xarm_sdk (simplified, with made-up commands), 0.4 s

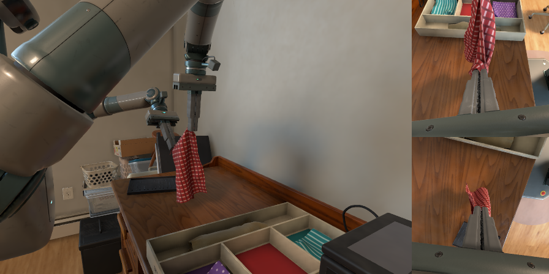R 522 84 314, -1 9 -100, -100 0 1, 2. L 520 239 219, 1 -71 -70, -99 -11 10, 2. Base. Camera 158 -584 423, 52 84 -18, 85 -52 2
right.set_servo_cartesian([521.7, 83.9, 314.4, 179.7, 5.1, -90.2])
right.set_gripper_position(13)
left.set_servo_cartesian([519.7, 239.1, 218.6, 171.9, -44.7, -78.1])
left.set_gripper_position(16)
base.move(0.0, 0.0, 0.0)

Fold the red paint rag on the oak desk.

right.set_servo_cartesian([516.3, 108.2, 334.8, 179.6, -6.2, -89.9])
right.set_gripper_position(2)
left.set_servo_cartesian([517.2, 223.1, 186.1, 178.2, -57.5, -87.6])
left.set_gripper_position(0)
